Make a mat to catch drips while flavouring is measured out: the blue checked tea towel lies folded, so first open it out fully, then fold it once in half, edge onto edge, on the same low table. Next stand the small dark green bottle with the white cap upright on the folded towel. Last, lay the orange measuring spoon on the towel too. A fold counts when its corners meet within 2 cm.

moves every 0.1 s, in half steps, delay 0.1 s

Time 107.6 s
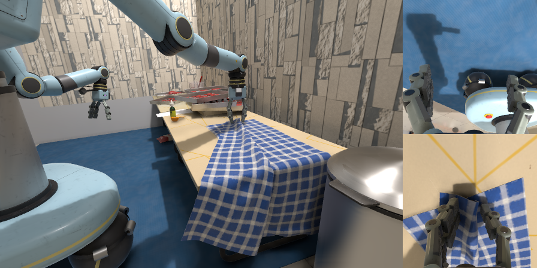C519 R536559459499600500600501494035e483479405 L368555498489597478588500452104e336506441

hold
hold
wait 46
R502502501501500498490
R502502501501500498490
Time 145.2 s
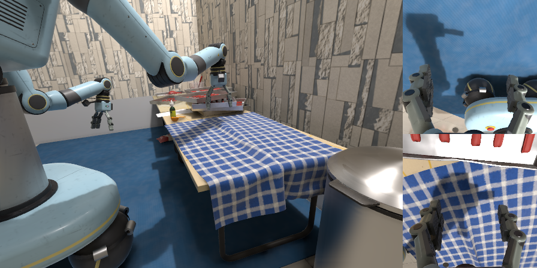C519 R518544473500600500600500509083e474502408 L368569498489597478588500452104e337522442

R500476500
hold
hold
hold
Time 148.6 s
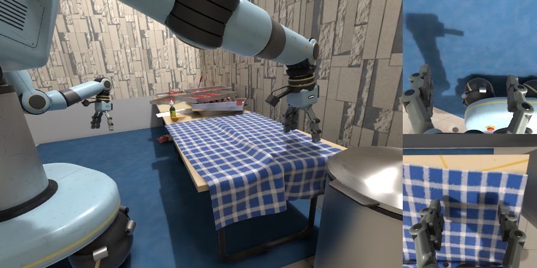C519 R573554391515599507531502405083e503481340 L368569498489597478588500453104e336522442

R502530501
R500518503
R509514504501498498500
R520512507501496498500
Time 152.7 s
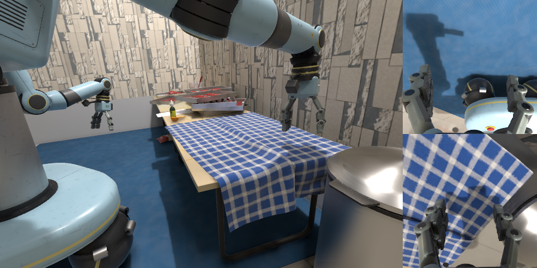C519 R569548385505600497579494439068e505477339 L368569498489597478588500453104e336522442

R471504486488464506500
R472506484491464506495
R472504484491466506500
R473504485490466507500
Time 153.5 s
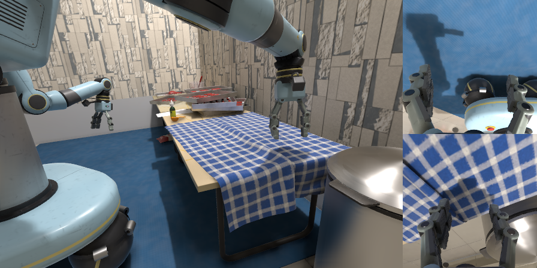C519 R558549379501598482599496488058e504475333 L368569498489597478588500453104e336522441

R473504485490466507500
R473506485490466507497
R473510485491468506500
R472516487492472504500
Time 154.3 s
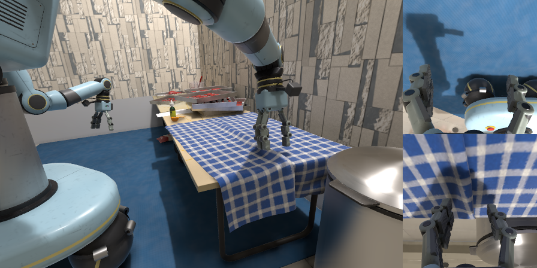C519 R546554374504596472596504527055e501474328 L368569498489597478588500452104e336522442

R494522498
R497514500
hold
R498512499
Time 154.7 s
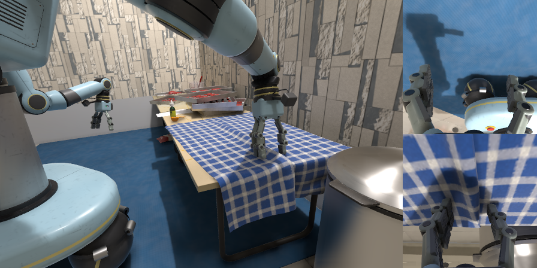C519 R544558373504596472596504527055e499478328 L368569498489597478588500452104e336522442

R497512498
R492512497500500500507
R488514496
R488514496500500500513
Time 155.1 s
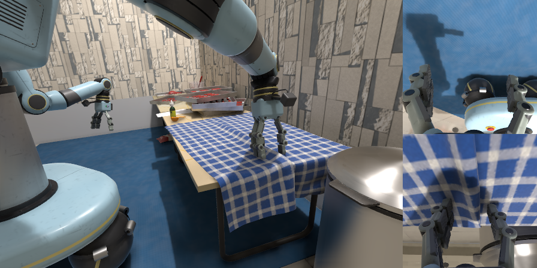C519 R544558373504596472596504527057e499478328 L368570498489597478588500453104e336522441

R489514495
R489514495499500502507
R489514495
R489514495500502503507
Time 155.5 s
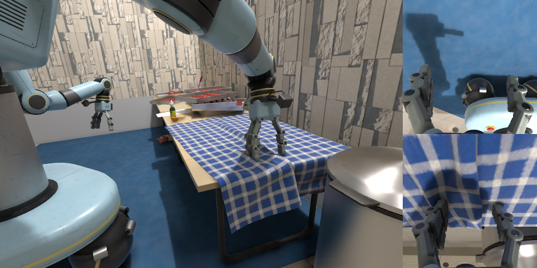C519 R542559372505596472596503528075e498477326 L368569498489597478588500453104e336522441

R488514493
R489512495499500502506
R489514495
R491512496499500502506
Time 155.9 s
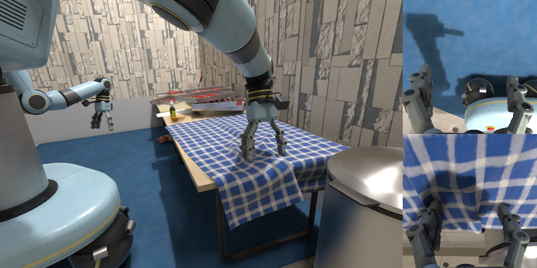C519 R540560372505596472596503527091e498476325 L368569498489597478588500453104e336522441

hold
R497510498
hold
R498508499
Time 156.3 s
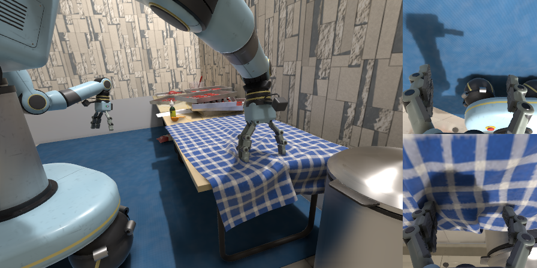C519 R539560371505596472596503527098e498476325 L368569498489597478588500452104e337522442

R498504499
R498498499
R500484497494500501500
R500466497488500499500
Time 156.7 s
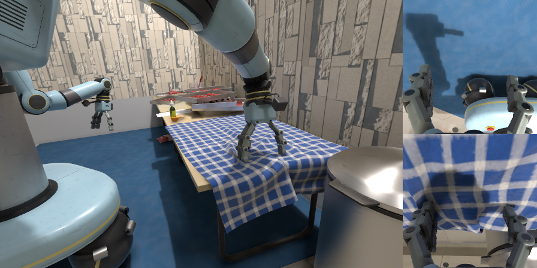C519 R539560371504596472596504527099e499475325 L368569498489597478588500453104e336522441

R500452497480500500500
R501446496474502501500
R501454498476502499500
R501466498481500499500
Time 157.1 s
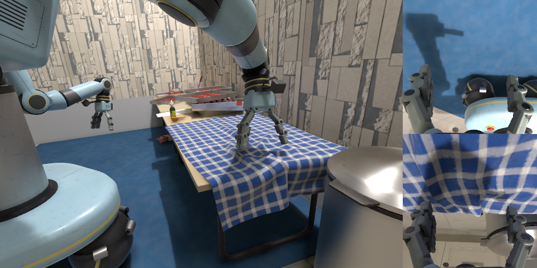C519 R539551370504592460596507526101e500475327 L368569498489597478588500453104e336522442

R498484499
hold
hold
hold
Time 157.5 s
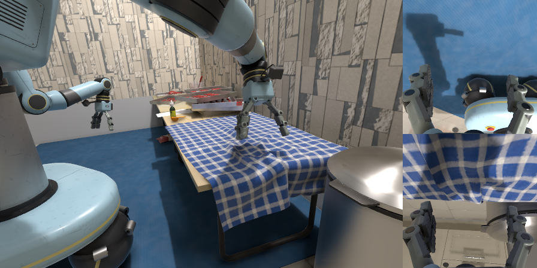C519 R539546370505588453596509525101e500477329 L368569498489597478588500452104e337522442

hold
hold
hold
hold
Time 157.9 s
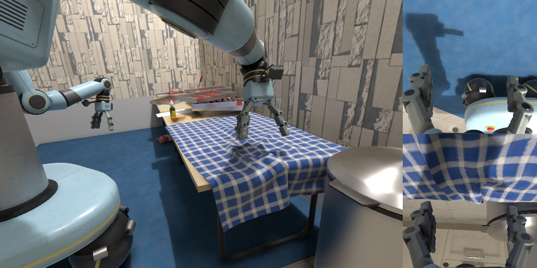C519 R539546370505588453596509525101e500477329 L368569498489597478588500452104e336522442

hold
hold
hold
hold
hold
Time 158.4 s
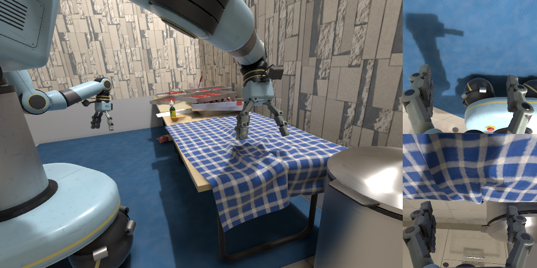C519 R539546370504588453596509525101e500477329 L368569498489597478588500452104e336522442

R480504497500496500482
R455508497500490500464
R431512496498486499500
R414514496500482500460
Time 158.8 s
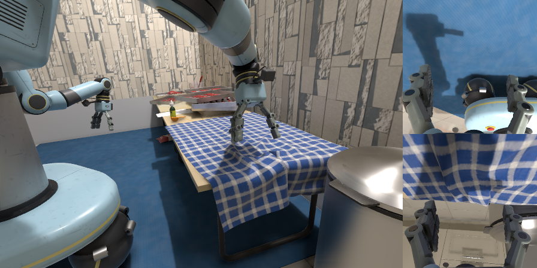C519 R532547370507588453595508530088e500476327 L368569498489597478588500452104e336522442

R402516495500480500470
R406520496500480500500
R432532497502486501500
R460540500
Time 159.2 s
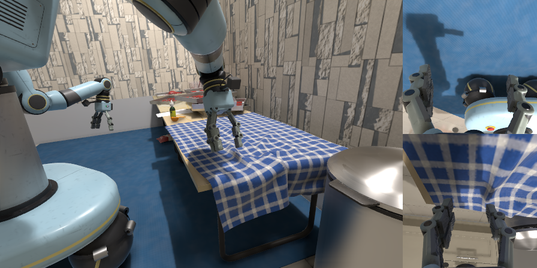C519 R515550369514588454590508542052e495476320 L368569498489597478588500453104e336522442

R482540501499498502500
R494534501
R497524500
R494516501
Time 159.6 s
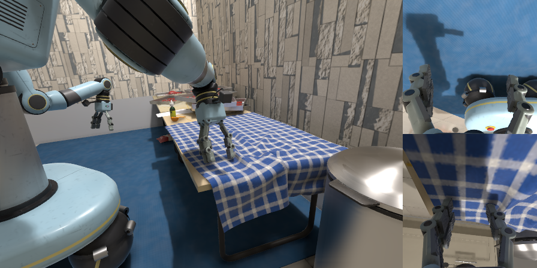C519 R510558368515588454589509545052e485488320 L368569498489597478588500452104e336522442

R484510501
R471510499
R463508500
R463508500
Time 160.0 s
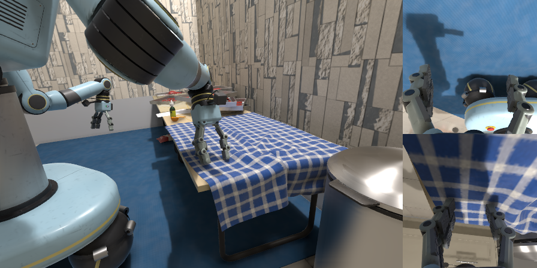C519 R507558369515587454589508545051e481491320 L368569498489597478588500453104e336522441

R471508499
R482504497
R492490497
R497474498
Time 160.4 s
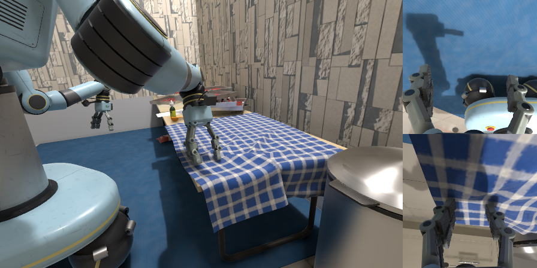C519 R501558369515588454589508545050e477493318 L368569498489597478588500453104e336522441

R500462500
R500464500
R500480500
hold
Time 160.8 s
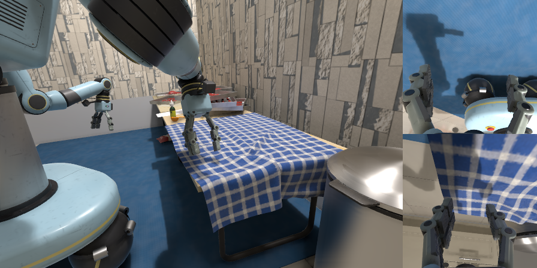C519 R501550369515588454589508545052e485485317 L368569498489597478588500452104e336522442

R500502500
hold
hold
hold
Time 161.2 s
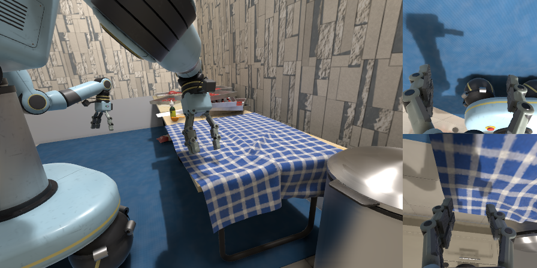C519 R501550368515588454589508545052e486484317 L368569498489597478588500452104e336522442

hold
hold
hold
hold
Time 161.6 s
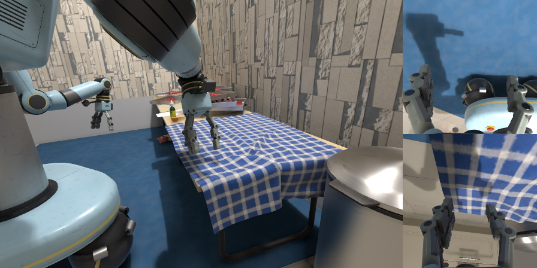C519 R501550368515588454589509545052e486484317 L368569498489597478588500452104e336522442

hold
hold
R498502499
R500500493501500496500
R501496486501502488497
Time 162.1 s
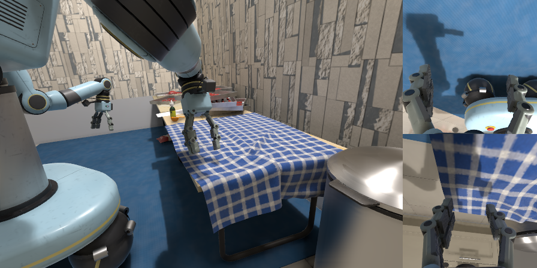C519 R501550368515588454589508545052e486484317 L368569498489597478588500453104e336522442

R499492472501506478500
R498488462503508470495
R498486456505508466500
R497484453503508465500
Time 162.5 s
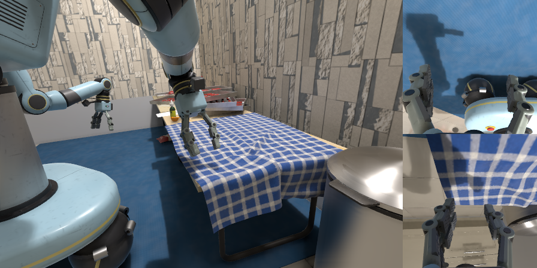C519 R501548362529585455591491541046e489476313 L368569498489597478588500452104e336522442

R496482452503508465500
R497482453502508464497
R497484453502508464500
R496486452503508465500
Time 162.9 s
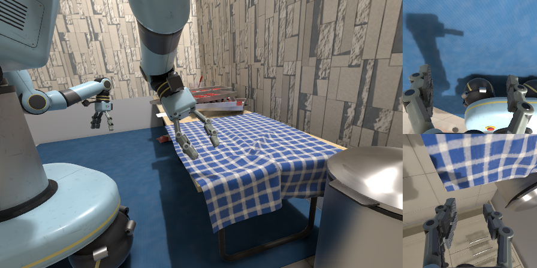C519 R500544352547576455587467536043e490465309 L368569498489597478588500453104e336522442

R495488456509510467500
R495496459514510471500
R492508464521510475500
R489516467527510480500
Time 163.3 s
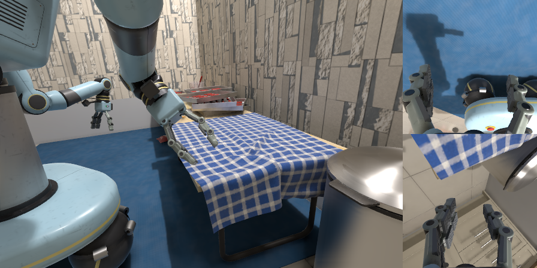C519 R499541343561567458579445527043e483463302 L368569498489597478588500453104e336522442

R491518471530510483500
R490520473529512484500
R490522473532512484500
R491522471532510484500
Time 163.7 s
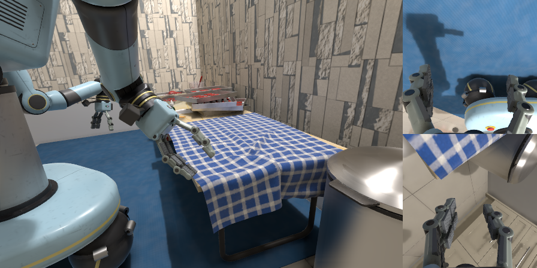C519 R498544337566567467573433510043e480457298 L368569498489597478588500453104e336522442

R491520471530510483500
R489520472532510484500
R489520475532510484500
R488524479532510486500
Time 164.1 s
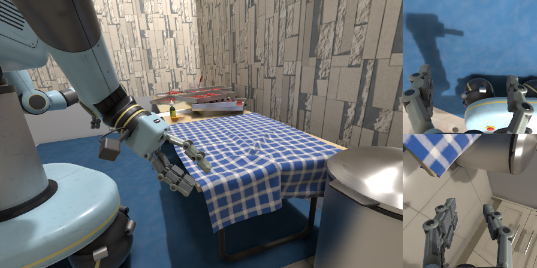C519 R496549330573565479563424484043e468454290 L368569498489597478588500453104e336522442

R486528485533510489500
R486532492533512492500
R485534497535512493500
R485534497536512494500
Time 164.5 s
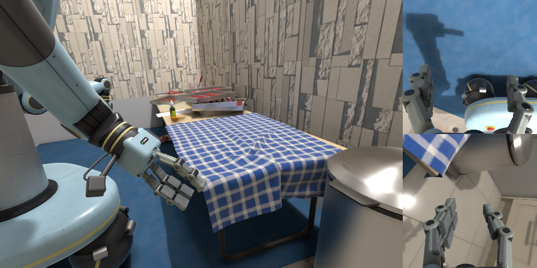C519 R493554327576563488555426461043e453456286 L368569498489597478588500453104e336522442

R485534497536512494500
R487536498534512495500
R484536498534510495500
R484534498536510494500
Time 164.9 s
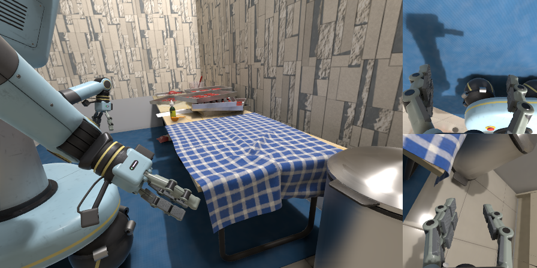C519 R490562327578562497548437439043e441460285 L368569498489597478588500453104e336522442

R486534499536512494500
R489536502534512495500
R491536508535510493500
R495536516536508492500
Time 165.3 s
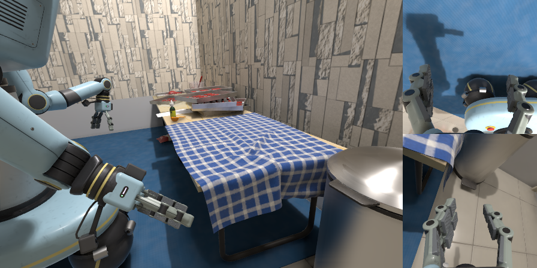C519 R487569327581558506539453421043e430466286 L368569498489597478588500453104e336522442

R498538523536506492500
R499538524536506492500
R498538526536506492500
R500538527535506493500
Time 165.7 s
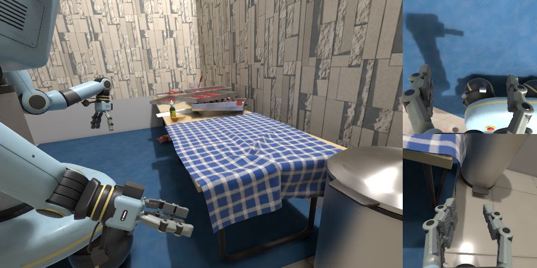C519 R487576332585549517533474409043e423476291 L368569498489597478588500452104e336522442

R501538526535504493500
R501534523532504494500
R500526517525504496500
R499518512517502497500
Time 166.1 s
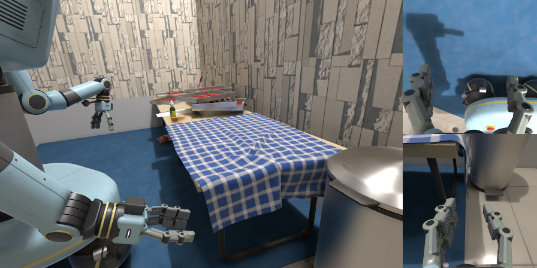C519 R487583337588540525529495404043e419487298 L368569498489597478588500452104e336522442

R499510504508502499500
hold
R500502500500500500500
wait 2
R512502504500500500497
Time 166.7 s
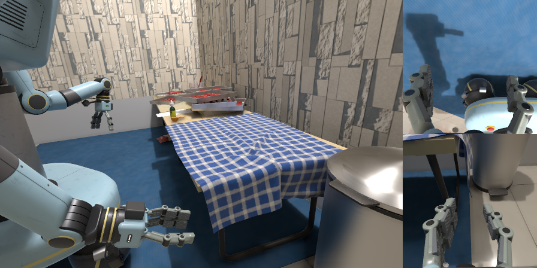C519 R487585338589538526528500404043e419490301 L368569498489597478588500452104e336522442

R526502509500500500496
R541502512
R551500512
R551504512
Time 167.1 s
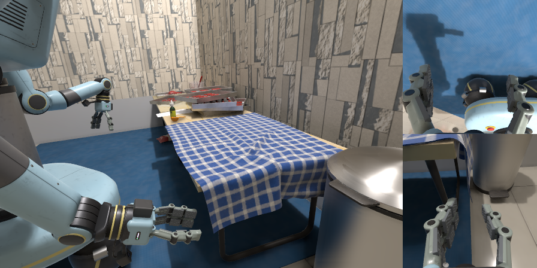C519 R492585340589537526528500404039e422491301 L368569498489597478588500452104e336522442

R545508513
R539514511
R535516510
R527514507
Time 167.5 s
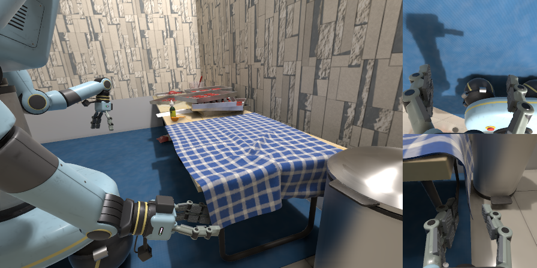C519 R501585342589537526528500404039e429493302 L368569498489597478588500452104e336522442

R519510504
R509506502
hold
hold
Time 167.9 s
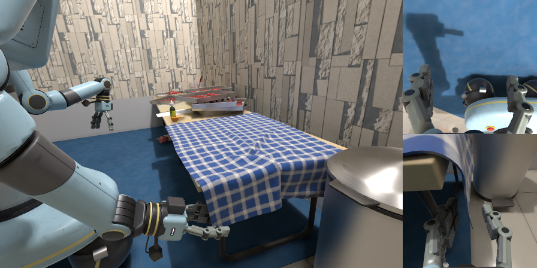C519 R506588344589537526528500404039e432495304 L368569498489597478588500452104e336522441

R500502500500500500460
hold
hold
hold
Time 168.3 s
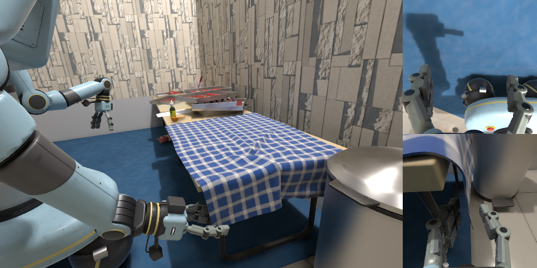C519 R506588344589538526528500404032e432495304 L368569498489597478588500453104e336522441

hold
hold
hold
hold
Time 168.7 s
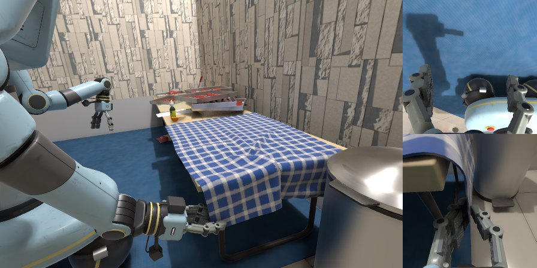C519 R506588344589538526528500404002e432495304 L368569498489597478588500452104e336522441

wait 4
R499502494496498499500
R500500490490496497500
R500498483481494496500
R501496476473492493500
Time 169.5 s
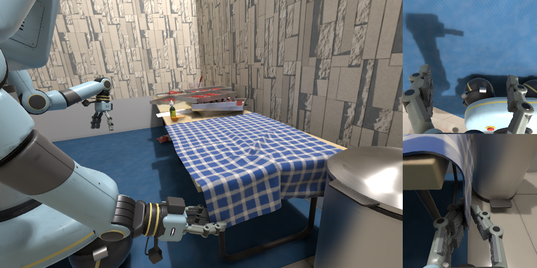C519 R506587342589538526530494405002e432495303 L368569498489597478588500452104e336522441

R500496470469490492500
R501496468467490491500
R501494468467490491500
R500494470467488491500
